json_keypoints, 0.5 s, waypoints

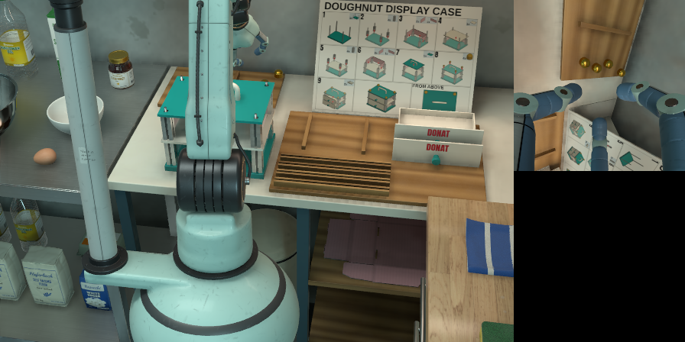R 578 51 202, 53 0 -85, 80 -35 50, 43, tips 0 -30 146, 26 15 147, -25 15 147. Base. Camera -1022 -283 1088, 77 15 -61, 17 -99 -3
{"arm": {"points": [514.3, 51.4, 303.7, 552.6, 61.8, 186.1, 602.9, 39.9, 217.6], "thumb": [0.0, -29.7, 146.3], "index": [25.7, 14.7, 146.8], "middle": [-25.5, 15.0, 146.8]}, "base": [0.0, 0.0, 0.000]}

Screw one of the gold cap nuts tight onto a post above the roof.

{"arm": {"points": [601.9, 37.5, 173.7, 605.4, 48.4, 50.0, 662.7, 24.4, 66.2], "thumb": [0.0, -29.4, 146.3], "index": [26.2, 15.3, 146.8], "middle": [-25.9, 15.5, 146.8]}, "base": [-0.3, 0.0, 0.000]}
